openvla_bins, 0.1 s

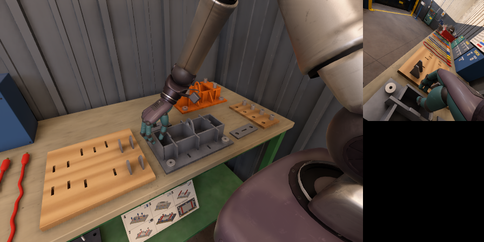R -87 59 578, -4 84 54, -84 26 -47, 17, tips 15 31 125, 24 63 126, 6 63 125, -10 40 61, -21 39 56. Base. Camera 434, 1 -83 -56

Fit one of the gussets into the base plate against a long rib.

122 123 125 127 128 127 47 128 128 128 128 128 128 128 128 128 128 128 129 128 128 129 128 128 128
